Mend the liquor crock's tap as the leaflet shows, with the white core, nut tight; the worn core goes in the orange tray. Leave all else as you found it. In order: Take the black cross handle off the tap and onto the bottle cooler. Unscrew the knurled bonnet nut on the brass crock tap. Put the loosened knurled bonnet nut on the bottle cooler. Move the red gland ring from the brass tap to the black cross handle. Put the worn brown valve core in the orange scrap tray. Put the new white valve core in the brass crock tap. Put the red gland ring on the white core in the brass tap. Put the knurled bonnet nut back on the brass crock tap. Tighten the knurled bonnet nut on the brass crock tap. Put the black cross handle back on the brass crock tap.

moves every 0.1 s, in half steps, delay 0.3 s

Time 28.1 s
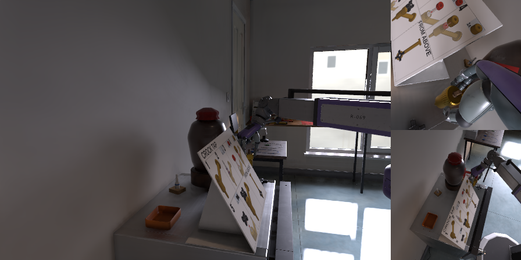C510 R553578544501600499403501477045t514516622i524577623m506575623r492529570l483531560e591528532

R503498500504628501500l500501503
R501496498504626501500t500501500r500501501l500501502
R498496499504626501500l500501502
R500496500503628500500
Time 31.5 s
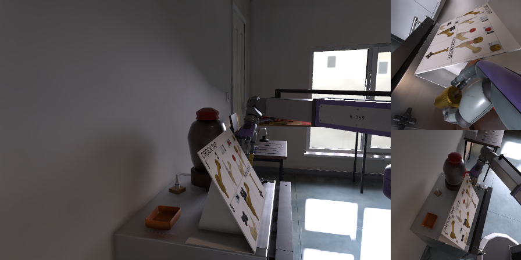C510 R553578544499600500446500416045t515517622i524577623m506577623r492530574l483531566e578528547

R503498500500626500500
R503498500502626501500
R503498500502626501500
R501498498503626502500
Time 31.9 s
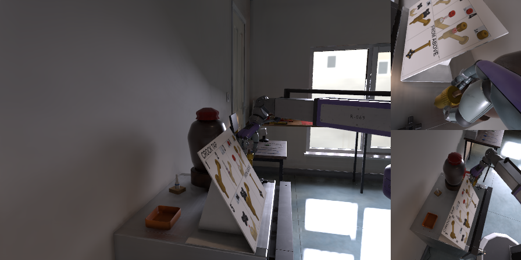C510 R553578544501600500408501460044t515518622i524577623m507577623r492531578l482532570e590528534

R503498500504628501500
R501496498504628501500
R501496498503628500500
R498496499503628500500
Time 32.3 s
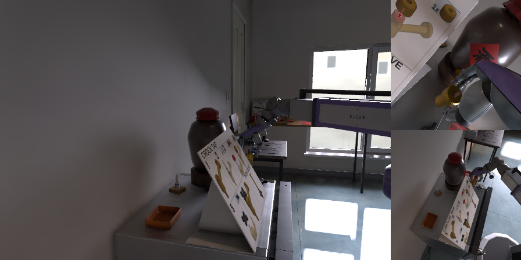C510 R553578544501600499408501540044t515518622i524577623m507577623r492531578l482532570e593528513

R500498500504618501500t500502500i500494500m500497500
R500496500506578499500t500505500i500491500m500494500
Rt500509500i500491500m500491500
R502498501t500511500i500491500m500490500
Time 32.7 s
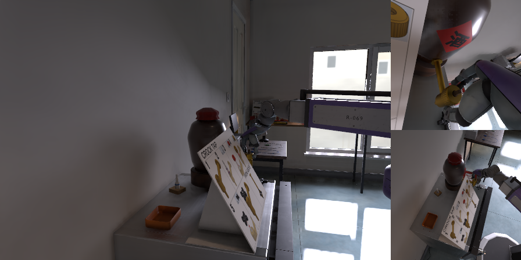C510 R554578544500600498467502595043t515519622i524577623m507577623r492531578l482532570e581528500

R502500501500490500500t500499500i500497500m500494500
R500500500500450500500t501506498i499492499m499497499
R498500499500408500500t502515495i498489498m499495497r500499496l501500497
R500500497500382500500t502522493i498486497m500492496l501499496
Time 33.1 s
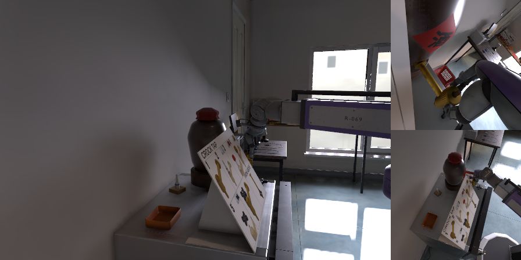C510 R554578544500600500490500600032t515522623i524569624m507569624r492531578l482532570e578528499

R500498497500374500500r500499496l502499496
R498498499499372502500i498485497m500491497r500499496l502500496
R498498499499370502500r500499496l501500496
R500498497499372502500r500499496l501499496
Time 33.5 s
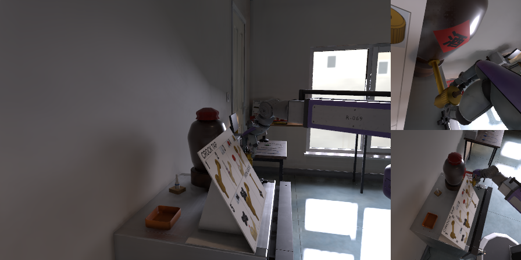C510 R553578544501600500438501578030t515524622i524569624m506568623r492530575l482531567e590528507

R500498497499370502500r500499496l500499496
R500498497499372502500r500499496l500500496
R500498497497372500500r500499496
R501498496497372500500r500500496l500501498
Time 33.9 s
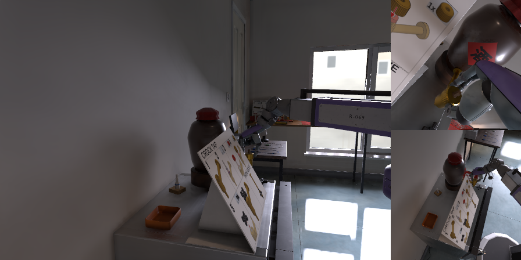C510 R553578544501600501400501507030t514524622i524569624m506568623r492529571l484531561e592528526

R502498497497382500500t502514496i499490498m500494498r500500498l500500499
R501498498498424499500t501504499i500497499m500498499r500500501l500500501
R501498498498468499500t501500500i500501500m500501500r500500502
Ri500501500m500501500
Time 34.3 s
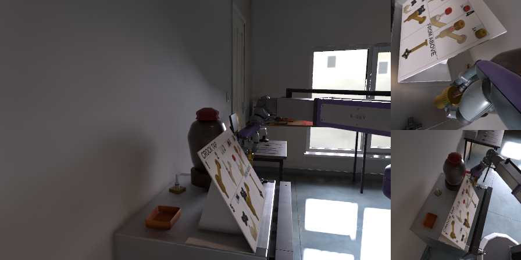C510 R553578544500600501428500431030t514523622i524568624m506568623r492528566l483531557e581528545

R501498498498510499500t499500500i500501500m500501500
R501498498500550500500t500499500i500501500m500501500
R500498500500592500500t500497500i499503500m500504500
R503498500500620500500t501494500i499507500m500506500r500500503l500500504
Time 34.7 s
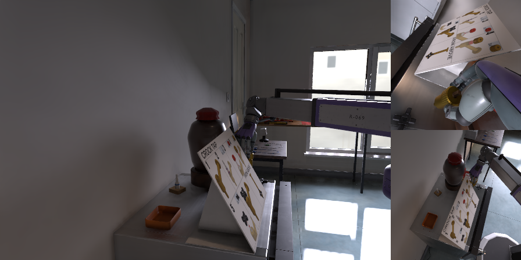C510 R553578544500600500446500416034t514521622i524570624m506570623r492528568l483531558e578528547

R502498501500626500500t501495500l500500505
R503498500502628501500t501499500m500503500r500501503l500500508
R503498500502630501500t501502500i501500500r499501503l500501506
R503498500503630502500r499501503l499501505
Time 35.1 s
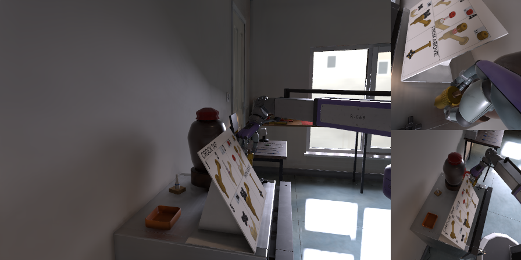C510 R553578544501600499409500459043t514517622i523575624m506575623r492528570l483531561e590528535

R501498498504628501500r499501503l499502504
R501496498504628501500r500501503l500501502
R501496498503628500500r500501502l500501502
R500496500503628500500
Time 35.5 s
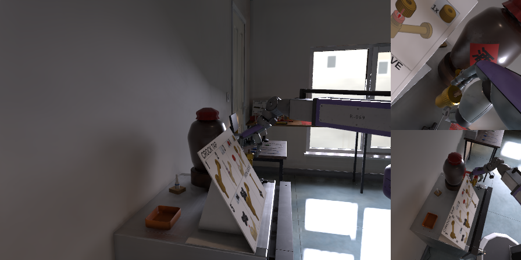C510 R554578545501600499408501540044t515518622i524577624m506576623r491530575l482531567e593528513

R500496500504618501500t500502500i500491499m500498500r500501501l501500502
R499496502506578499500t500505500i500488499m500494500
Rt500509500m500491500
R500498500t500511500i499499500m500490500l500500501
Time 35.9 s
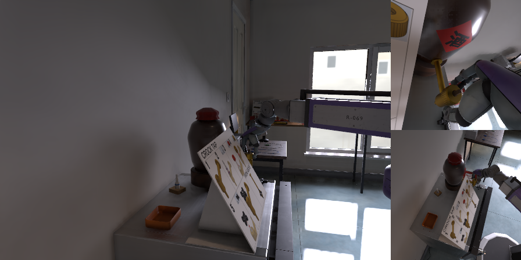C510 R554578544500600498467502594043t515518622i524576624m506576623r491531577l481532569e581528500

Rt500503499i499497499m500499499
Rt501510497i498492499m500498498r500499496l501500498
Rt502513495i498490498m500496497l502499496
Rt502512496r500499496
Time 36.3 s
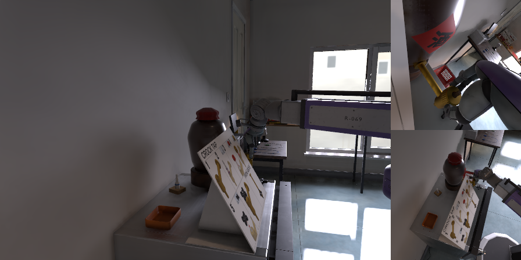C510 R554578544500600500491500600032t515523623i524570623m506569624r491532578l482532570e577528499

R501498498500472500500t502514496i499489498m500494499r500499496l502499496
R500498500500428500500m500495499r500499496l501499496
R500498500499390502500t501514497r500499496l501499496
R500498500499376502500t501516496i498488498m500494498r500499496l501499496
R500496500500372503500t501517496i498487498m500493498r500499496l501500497
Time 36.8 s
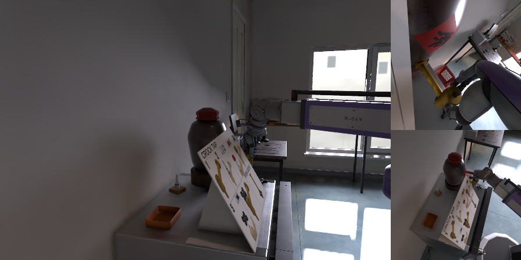C510 R554578544501600500480500598031t515523621i524569623m506568622r492530574l483531565e581528500

R498498499500372503500t501519494i498485497m500492497r500499496
R500498497499372502500r500499496l500501498
R500498497499372502500t502519494r500499496
R500498497499372502500i497487497r500500496l500501498
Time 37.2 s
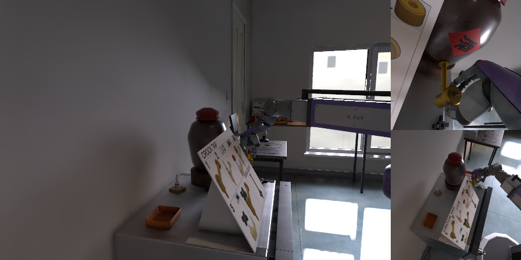C510 R553578545501600500416501555030t515524622i525569623m506568622r492529569l484530560e593528513

R500498497497370500500
R500498497497370500500
R501498498498372499500m500493498r500500498
R501496498498402499500t501509498i499494499m500497499r500500499
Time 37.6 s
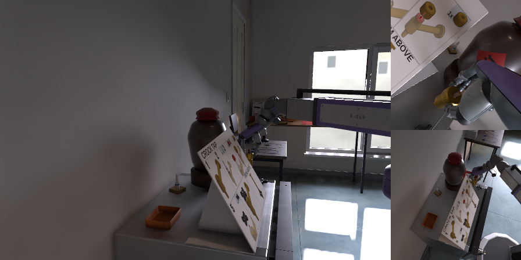C510 R553578544500600501403500476030t514524622i524568623m506568622r492528566l483531557e590528534

R501496498498446499500t499500500i501500500m500501500r500500501
R501498498t499500500i500501500
Rt499499500m500501500
R501498498498528499500i499500500
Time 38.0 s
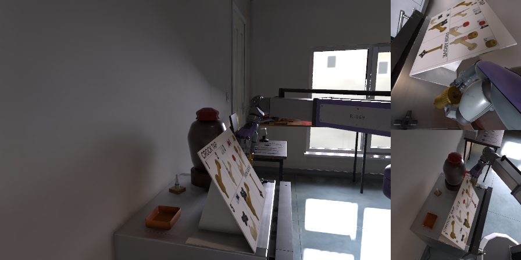C510 R553578544500600501444501417031t515523622i524569623m506569622r492528565l483531557e578528547

R500498500500572500500t500499500i500501500m500501500r500500499
R501498498500608500500t500495500i500505500m500505500r500500501l500500502
R503498500500624500500t501494499i500507499m500506500r500500504l499500506
R503498500502628501500t501497500i500505500r500500505l499500505
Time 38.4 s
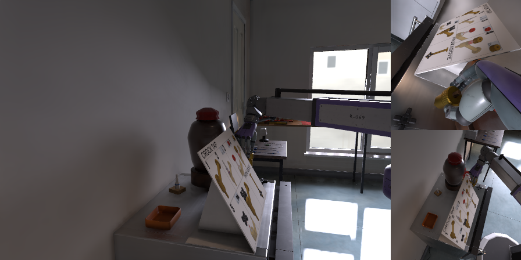C510 R553578544500600500438500422035t514521622i524571623m506570622r492528566l483531557e582528545

R502498501502628501500t501500500i500502500r499502507l500501508
R501498498502628501500t500502500r499502506l500501507
R501498498503628502500t500502500i500499500r499502505l500501504
R503498500504628501500r500501503l500501502
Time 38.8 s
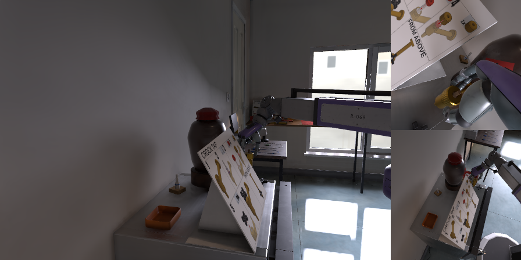C510 R553578544501600499401501489045t515516622i524577623m506576622r492529570l482531562e593528527

R501498498504628501500r500501502l500501502
R500496500503626500500
R500496500503626500500i500497500m500501501l500500503
R500496500506598499500t500503500i500493500m500497501
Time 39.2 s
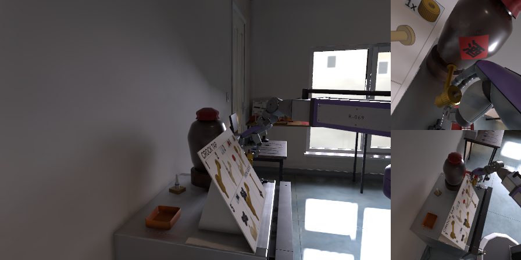C510 R554578544501600498425501567043t515518622i524577623m506576622r491531577l482532568e590528507

R500496500506554499500t500507500i500491500m500494500
Rt500510500i500492500m500490500
Rt500504500m500490500
R500500500498472499500t501504499i499494499m500499499
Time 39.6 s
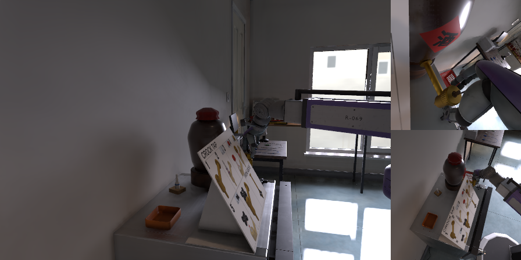C510 R554578544499600500487500599039t515520622i524572623m506575623r491532578l482532570e578528499

R500500500498428499500t501512496i498491498m500498498r500499496l501499497
R500500497500390500500t501516495i498490497m500496497
R501500498502376501500t501517496i498489498m500494498r500499496l502499496
R500498500502372501500t502517495i498487497m500493497r500499496l502500496
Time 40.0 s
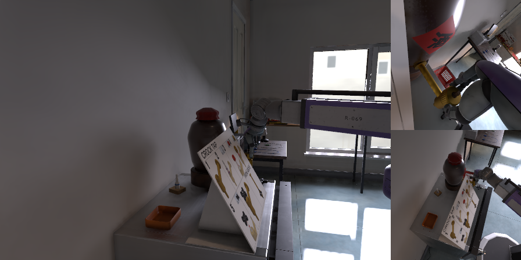C510 R553578545500600500480501598032t515522622i524569624m506569623r491532578l482532570e581528500

R500498500499372502500t502517495i498486497m500492497r500499496l502500496
R498498499499370502500r500499496l501499496
R498498499499372502500m500493498r500499496l500499496
R500498497499372502500
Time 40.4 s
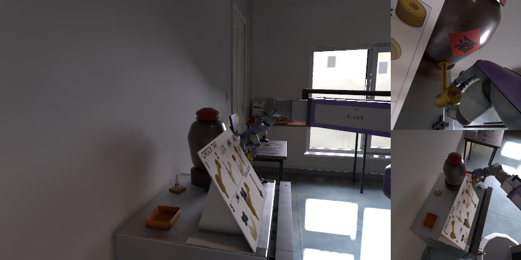C510 R553578544501600500417501555031t515524622i524569623m506570622r492530574l483531565e592528513

R500498497497372500500r500499496l500500497
R501498498497370500500
R501498498497372500500i499488498r500500497
R501498498497402500500t501508498i499494499m500497499r500500499
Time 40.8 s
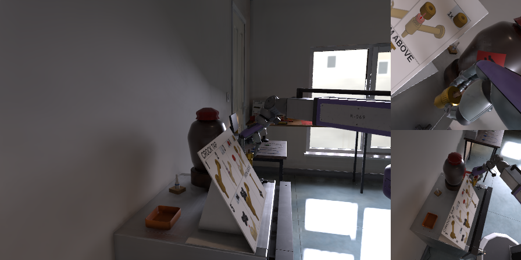C510 R553578544501600501403501476031t514523622i524568623m506569622r492529570l483530560e590527534

R500498497497446500500t500499500i499500500m500501500r500500502l500500501
Ri499501500
R501498498498498499500i500501500m500501500
Rt501500500i500501500m500501500
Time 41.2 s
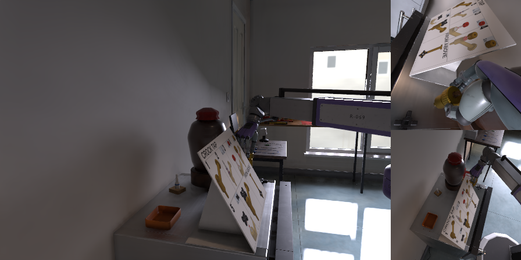C510 R553577544499600501443500418032t514523622i524569623m506569622r492529567l483530558e578527547

Rt500499500i500501500m500502500
Rt500495500i500505500m500505500r500501501l500500502
Rt500496500i500506499r500501504l500501506
Rt501498500r499502506l499501507
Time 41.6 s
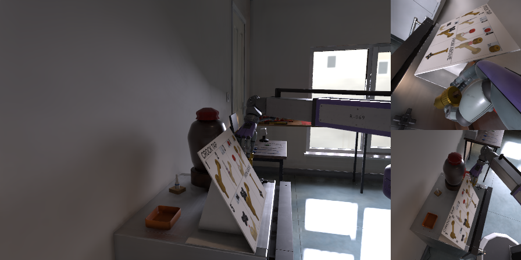C510 R553577544500600500446500416035t514521622i524571623m506571622r492529569l483530559e578528548

R500498500500510500500t501501500i500502500r500501503l499502508
R500498500500550500500r500501503
R500498500500592500500r500501503
R503498500500618500500m500501501l500501502
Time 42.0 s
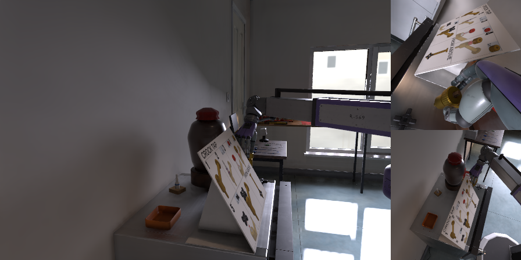C510 R553577544500600500446500416044t515518622i524577623m506576622r491530575l483531565e578528547

R503498500502626501500
R503498500502626501500l500500501
R501498498502628501500l500500501
R501498498503628500500
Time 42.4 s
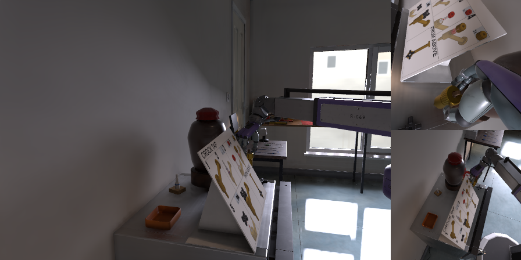C510 R553578544501600499408500460043t515519622i524577623m506577623r492531578l482532569e590528535

R501498498503628500500
R501498498504628501500
R501498498504628501500
R501498498504626501500
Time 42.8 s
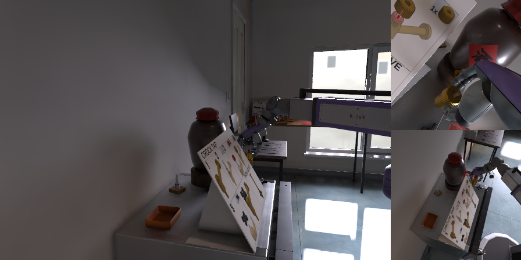C510 R553578545501600499408502540043t515519622i524577623m506577623r492531578l482532570e592528513

R501496498503616500500t500502500i500497500m500497500
R502496501504576498500t500505500i500493500m500494500
R500496500504534498500t500508500i500490500m500491500
Rt500510500m500490500
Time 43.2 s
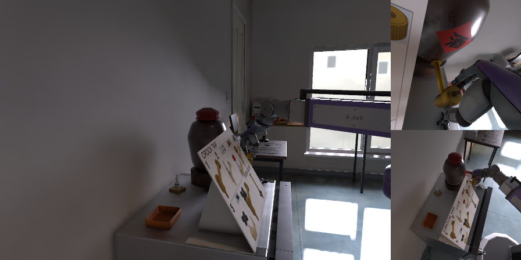C510 R554578544499600499467501594043t515519622i524577623m506577623r492531578l482532570e581528500

R501500498501494498500t500498500i500498500m500494500
R500500500500466500500t501504499i499494499m500498499
R500500500500436500500t501513496i499490498m500495497r500499496l501499498
R500500500500418500500t502521493i499487497m500492496l502499496
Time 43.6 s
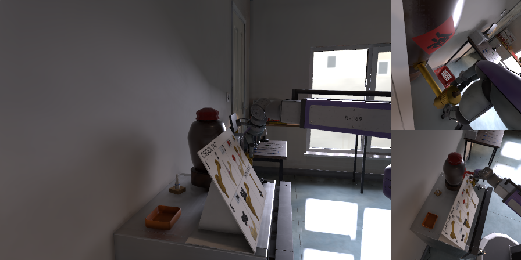C510 R554577544500600500491500600032t515523623i524570624m506569624r492531578l482532570e578528499

R501500498500412500500t502521493m500491496r500499496
R500498500499412502500t503520494m500491497r500499496l502500496
R500498500499420502500i498487497r500499496l501499496
R500494500500448503500r500499496l501499496
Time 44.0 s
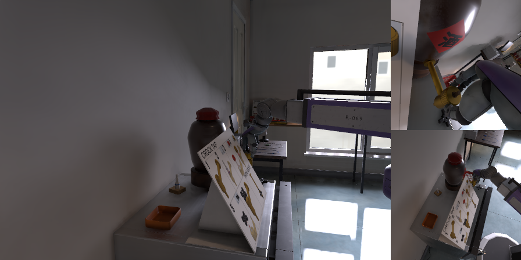C510 R553578545501600500452500588030t514523622i524569623m506568623r492531575l483531567e587528503

R501492498500476503500r500499496l501499496
Rr500499496l501500497
Rr500499496l501500497
Rr500499496l500500498
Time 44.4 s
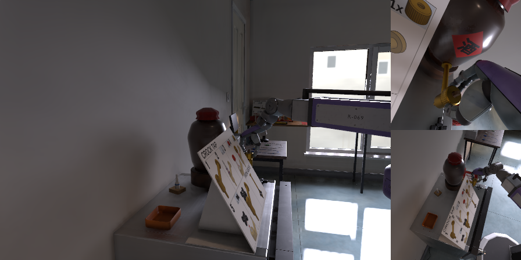C510 R553577545500600500419500559030t515523622i524569623m506568623r492529571l483530562e592527510

hold
Rr500500497l500501499
R500486500
R500468500
R500448500r500501498
